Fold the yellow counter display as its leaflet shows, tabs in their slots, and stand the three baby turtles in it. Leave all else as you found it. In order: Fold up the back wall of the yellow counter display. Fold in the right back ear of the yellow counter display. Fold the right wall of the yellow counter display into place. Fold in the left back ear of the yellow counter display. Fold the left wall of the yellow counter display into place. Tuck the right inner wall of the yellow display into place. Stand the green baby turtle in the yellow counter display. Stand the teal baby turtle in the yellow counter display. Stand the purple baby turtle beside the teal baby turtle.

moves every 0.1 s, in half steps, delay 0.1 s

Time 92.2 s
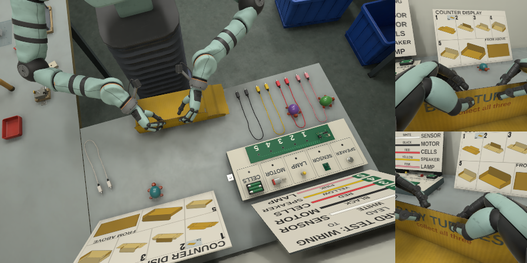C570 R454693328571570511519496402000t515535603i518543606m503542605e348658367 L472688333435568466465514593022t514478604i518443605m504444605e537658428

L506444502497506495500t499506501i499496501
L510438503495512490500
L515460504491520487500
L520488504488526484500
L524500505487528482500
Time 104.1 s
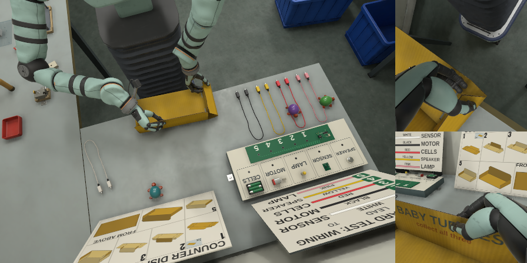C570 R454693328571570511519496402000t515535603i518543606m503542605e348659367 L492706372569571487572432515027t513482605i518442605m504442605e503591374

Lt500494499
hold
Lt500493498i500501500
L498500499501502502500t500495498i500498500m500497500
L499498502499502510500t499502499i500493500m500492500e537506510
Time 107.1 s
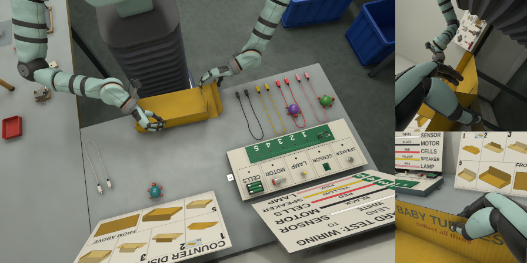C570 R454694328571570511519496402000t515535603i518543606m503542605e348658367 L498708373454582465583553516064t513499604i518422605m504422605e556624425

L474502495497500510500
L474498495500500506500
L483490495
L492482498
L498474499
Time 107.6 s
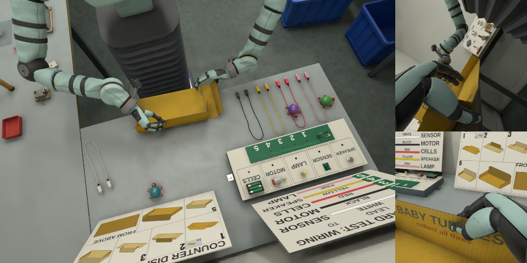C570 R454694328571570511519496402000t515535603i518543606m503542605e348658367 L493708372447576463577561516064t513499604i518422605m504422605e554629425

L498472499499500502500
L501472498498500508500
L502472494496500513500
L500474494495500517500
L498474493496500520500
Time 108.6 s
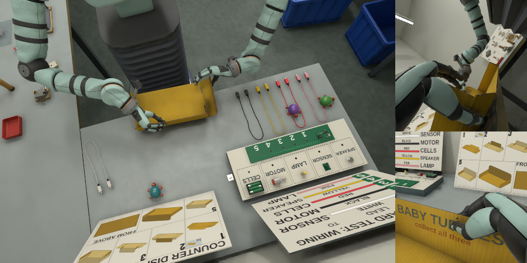C570 R454694328570570511519496402000t516537603i518544606m503542604e348658367 L491695369430559460560579512066t513501605i518422605m504422605e555630426

L488494490495500517500t499495500
L487502494497500512500
L487508496498500506500t499494501
L488510499499500504500
L492510500t499493501
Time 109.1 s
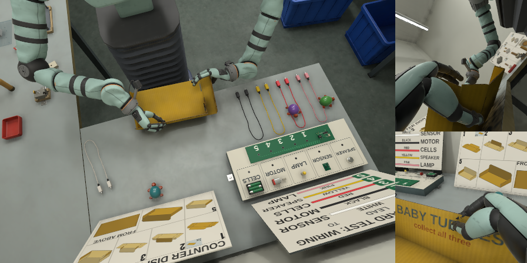C570 R454695328570570512519497402000t516537603i518544606m503542604e348658367 L489695367423549459550586510066t513501604i518422605m504422605e551636425

hold
hold
hold
L498502499t500501500i500507500m500505500
L498506499i500512500m500510500
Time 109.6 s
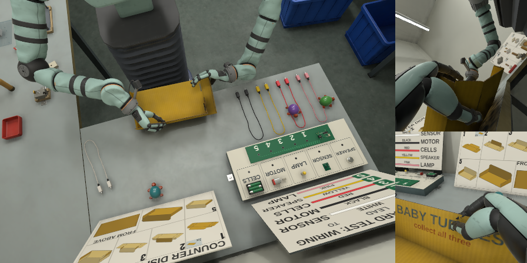C570 R454695328570570512519497402000t516537603i518544606m503542604e348658367 L488697367423548458549587510062t512498605i518423605m504422605e551638424

L499508502t500502500i500513500m500512500
L501510502i500506500m500511500
L504510501i500505500m500505500
L506510500t501493500i500504499m500501499
L504506499t501475499i499514497m500505498
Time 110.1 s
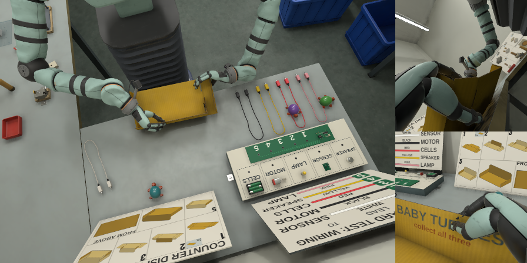C570 R454695328570570512519497402000t516537603i518544606m503542604e348658367 L489699367423548458549587510050t512499605i518437605m504436605e549640424

Lt503460492i499522493m500511496
Rt502535476i497469481m501488493 Lt503461489i499522492m500512496
Li500515495m500511498
L496496501500500500500t501482492i500509499m500512499
Lt499491496i500504501m500506501
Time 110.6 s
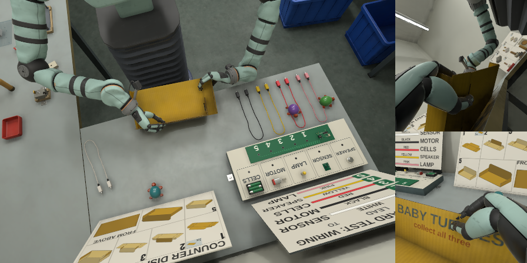C570 R454695328570570512519497402000t517537603i518545606m504541604e348658367 L490700367423548458549587510004t516471602i517458599m504450601e549640424

L494496500501500496500t497498499i500499503m500499503
L494496498502500486500t496503500i500495503m500493503
L492496498505500476500t497505501i500494503
L492494498506500473500t498506501i500495502
L494492498507500469500t498505501m500499501
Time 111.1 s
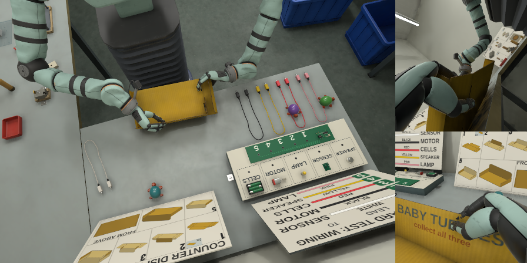C570 R454695328570570512520497402000t517537603i518544606m504541604e348658367 L489700367430558459559580512014t514478604i518455604m503448604e551636425

L494492498507502469500t499503500i500497500
L494494500507502469500t500498500i500502500m500505500
L492500500507500469500t500497500
L490502499507500469500i500502501
L492504500507500469500t500498500
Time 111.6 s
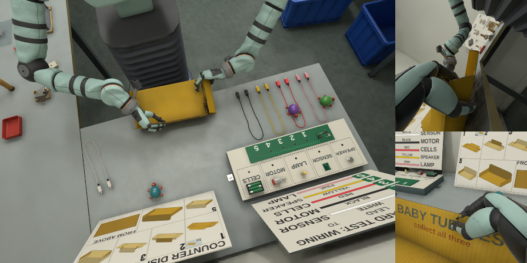C570 R454695328570570512520497402000t517537603i518544606m504541604e348658367 L488701367450579463580558516016t513482604i518454605m503452605e555625424

L492506498507500469500
L490508497507500467500
L491512495509500469500m500499501
L493514496508500473500
L495518494509500476500
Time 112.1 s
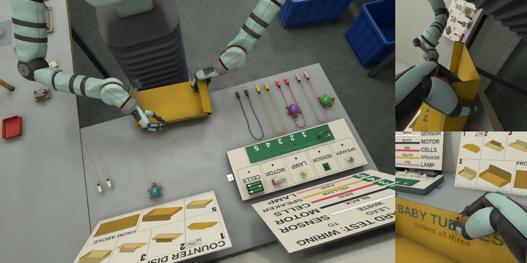C570 R454695329570570511520496402000t517537603i518544606m504542605e348658367 L487703367475591467593532518019t513485605i517454605m503452605e555618420

L496520493509500482500
L496522491511498484500t500495499m500501499
L496524491514498479500
L497524489516498473500i501499500
L496526486518498472500
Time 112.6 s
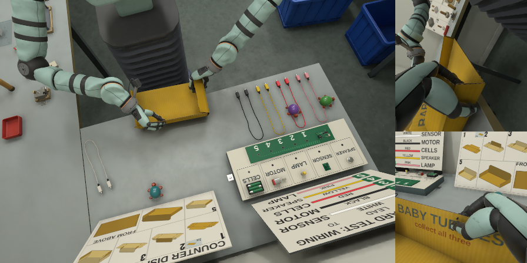C570 R454694329570570511519496402000t517536603i518544606m504542605e348658367 L486704368494594467597513518019t513486605i516455605m503452605e554614415

L498526487518498474500
L502524486517496484500
Rt501535476i497471482
hold
hold
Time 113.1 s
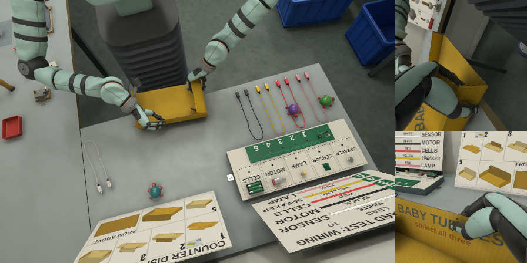C570 R454694329570570511519496402000t517536603i518544606m504542605e348659367 L486705368508595469598498518019t513486605i516456604m503453605e550610407

L508524488515496498500t500491499i501500501m500501500
L510524488516496496500t501477495i501508497m500505498
L514524487515494498500t503464487i500517491m501510495
L513518491512494503500t506455479i499522486m501512493
Rt503535476m500486492 L505506495506498514500t504461480i499514491
L504500499503500520500i499513493m500505498
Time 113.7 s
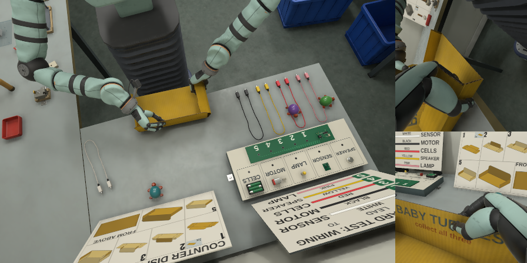C570 R454694328570570511519496402000t517536603i518544606m504542605e348658367 L489708367509596473598497520000t514475603i517466599m505462600e549610406

L506500500498500522500i499513492
L508500500497500524500i499514491
L506500500498502522500t503465481m500502499
L506500502497502518500
L506500502496500515500
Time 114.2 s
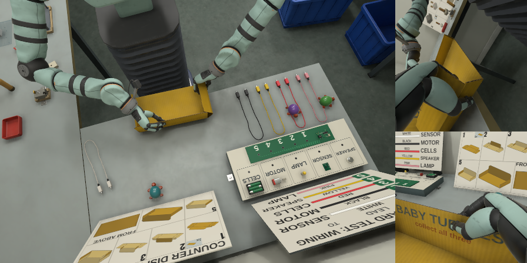C570 R454694328570570511519496402000t517536603i518544606m504542605e348658367 L490707367490595472597516520000t514474603i517465601m504465599e553614413

L504500501497500512500
L504500501499502504500t502465481m500503498
L502500501501502498500
hold
Li499514491m500504497
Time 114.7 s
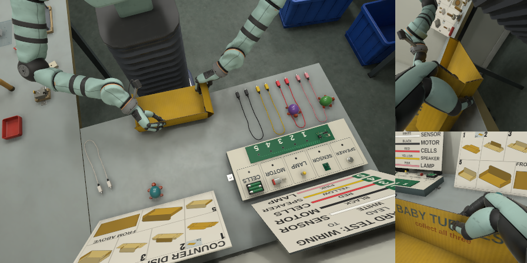C570 R454694328570570511519496402000t518536603i518544606m504542605e348659367 L490707367484594470595523520000t514474603i517465601m504465599e554617416

hold
hold
R500512506498500501500 L498504501502502494500
R499514510496500501500 L498508501503502488500
R499516510496500501500 L496508501504500480500t501466481i499513491m500505496
R499516510496500501500 L494508498505500474500
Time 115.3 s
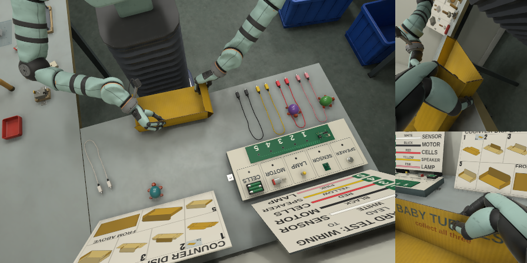C570 R454694329571570509519493402000t518536603i518544606m504542605e347660369 L490709367490595471597516520000t513474603i517465601m504465599e553616414

R500516508 L492506498508500471500
L490502497509502467500
R501516504 L490500497510502465500
L490500497510500463500t502466482i499512493m500506496
L490502497510500465500e446470435
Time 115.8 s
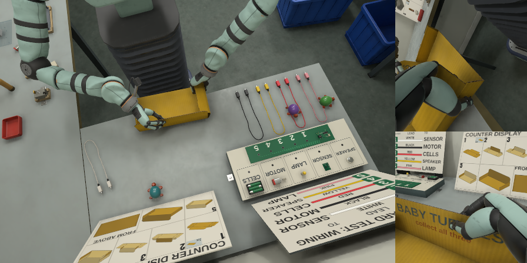C570 R454695330571570508519491402000t519536603i518544606m504542605e347661370 L489710367519595477597486520000t512474603i517465601m504465599e546608401

L490502497508500471500e446478443
L494500498505500483500e461484462
hold
L498498499502502499500m500507495
hold
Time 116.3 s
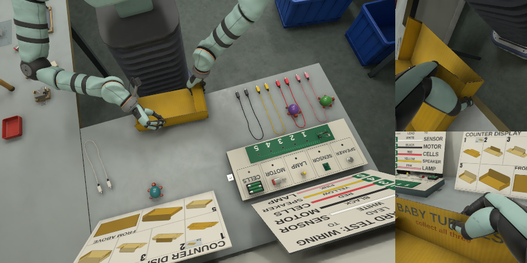C570 R454695330571570508520491402000t519536603i518544606m504542605e347661370 L489710367536591481593468520000t512474603i517466601m504465599e536603390

hold
hold
hold
L499498498500500500500
L500496500499500504500t500478492i499507496m500505497
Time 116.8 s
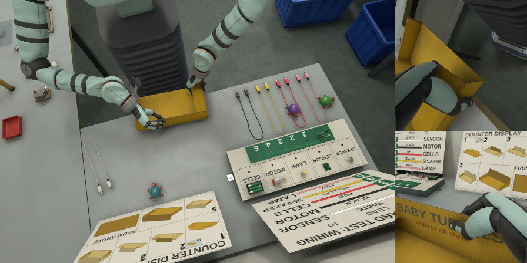C570 R454695330571570508520491402000t519536603i518544606m504542605e347661370 L489710367536591481593467519000t512474603i517465601m504465599e536603390

L505492504498502516500t500496499i500501499m500501499
L507488506497504526500t500501500i500499500m500499500
L505490506493502531500t500501500i500499500m500498500
L499490504492502535500t499501500i500498500m500497501
L497488503494502536500t499501499i500497500m500497500
